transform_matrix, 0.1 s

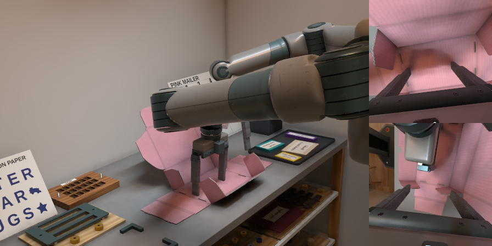R 660 -190 105, -14 -1 -99, 99 5 -14, 126. L 639 -48 15, 7 0 -100, 5 -100 0, 127. Base. Camera -241 964 646, 66 -69 -30, -73 -69 -4
right matrix: -0.053 0.988 -0.144 0.660 0.999 0.052 -0.008 -0.190 -0.001 -0.144 -0.990 0.105; gripper: 0.126
left matrix: 0.997 0.047 0.068 0.639 0.047 -0.999 0.003 -0.048 0.068 0.000 -0.998 0.015; gripper: 0.127
base: 0.000 0.000 0.000

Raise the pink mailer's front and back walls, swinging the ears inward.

right matrix: -0.053 0.990 -0.131 0.625 0.999 0.053 -0.008 -0.193 -0.001 -0.131 -0.991 0.090
left matrix: 0.996 0.052 0.068 0.637 0.051 -0.999 0.005 -0.049 0.068 -0.001 -0.998 0.001; gripper: 0.128
